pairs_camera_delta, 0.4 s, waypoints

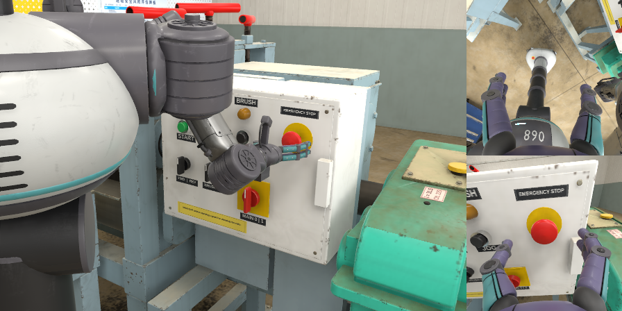R 95 -20 796, 54 -24 80, 84 17 -52, 77, tips 0 -44 96, 8 44 97, -8 44 97. L -255 -150 663, -2 95 30, 98 -5 21, 83, tips 0 50 96, 8 -49 97, -8 -49 97. Camera 1280, 2 -95 -30

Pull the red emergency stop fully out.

R: position x=-29 y=+16 z=-30 rotation rx=+0.1 ry=+0.1 rz=+0.6 grip=+5 thumb thumb_x=+0 thumb_y=-5 thumb_z=+0 index index_x=+0 index_y=+5 index_z=+0 middle middle_x=+0 middle_y=+5 middle_z=+0 | L: position x=+0 y=+0 z=+0
